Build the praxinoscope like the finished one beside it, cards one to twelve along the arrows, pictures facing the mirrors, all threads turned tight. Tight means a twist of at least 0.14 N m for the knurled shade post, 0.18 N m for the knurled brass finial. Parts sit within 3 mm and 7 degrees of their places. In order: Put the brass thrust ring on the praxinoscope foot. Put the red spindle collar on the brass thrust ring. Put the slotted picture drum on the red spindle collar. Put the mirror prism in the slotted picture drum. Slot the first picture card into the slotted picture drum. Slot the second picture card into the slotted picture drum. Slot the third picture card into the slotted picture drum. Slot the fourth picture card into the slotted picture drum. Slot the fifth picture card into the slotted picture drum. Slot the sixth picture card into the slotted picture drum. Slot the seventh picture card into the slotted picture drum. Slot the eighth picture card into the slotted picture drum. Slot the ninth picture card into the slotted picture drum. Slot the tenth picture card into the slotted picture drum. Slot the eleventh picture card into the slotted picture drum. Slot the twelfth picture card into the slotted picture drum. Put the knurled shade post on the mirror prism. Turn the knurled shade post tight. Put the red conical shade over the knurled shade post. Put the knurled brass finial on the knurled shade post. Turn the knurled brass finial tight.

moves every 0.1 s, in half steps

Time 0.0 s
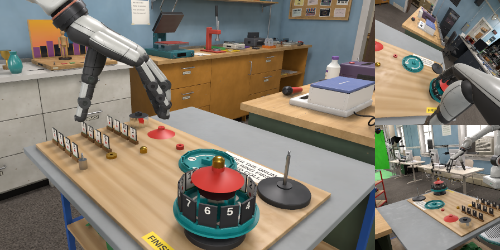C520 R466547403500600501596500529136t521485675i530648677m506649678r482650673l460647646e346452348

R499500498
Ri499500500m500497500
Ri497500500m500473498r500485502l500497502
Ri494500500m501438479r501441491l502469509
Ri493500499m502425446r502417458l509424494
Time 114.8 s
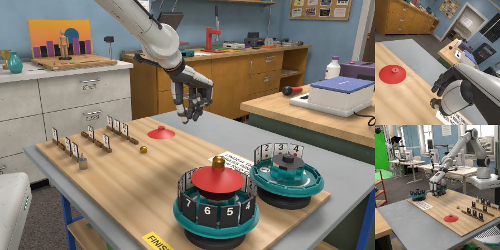C520 R501579494505600506565492575016t521548677i534586678m509585678r486557594l470556584e425466391

R410508557501504502500
R410508557501504502500
R409508556500504500500
R409508556500504500500
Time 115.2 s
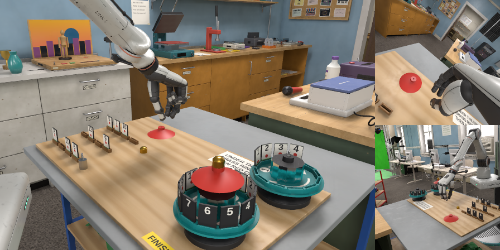C520 R481581507505600506568492573016t521548677i534586678m509585678r486557594l470556584e418467397

R411508555500504500500
R409508556501504502500
R409508556501504502500
R413506554502504499500
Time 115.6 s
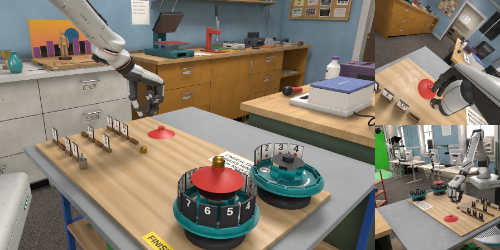C520 R461584520505600505570493571016t521548677i534586678m509585678r486557594l470556584e411470404

R411508555502504499500
R411508555500504500500
R411508555500504500500
R409508556
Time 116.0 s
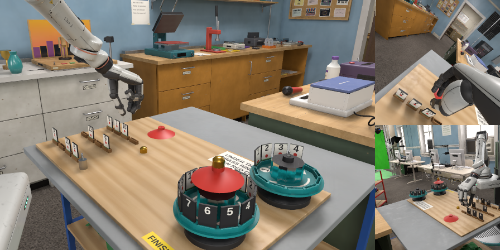C520 R442586532506600505573492568016t521548677i534586678m509585678r486557594l470556584e404476412

R413510554502502499500
R415512553503504501500
R435524540501504502500
R469540518
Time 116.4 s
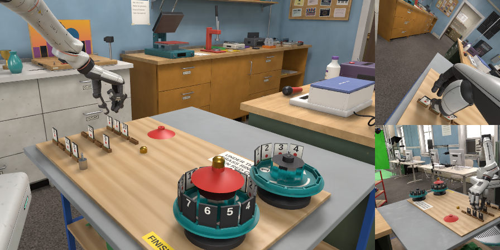C520 R424589544506600505575492566016t521548677i534586678m509585678r486557594l470556584e396484421

R496544502
R503532496
R503516496
R501506497
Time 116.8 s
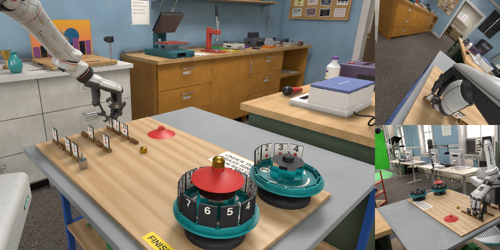C520 R424597544505600505575492566016t521548677i534586678m509585678r486557594l470556584e396487423

R501504497
hold
hold
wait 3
R502498499
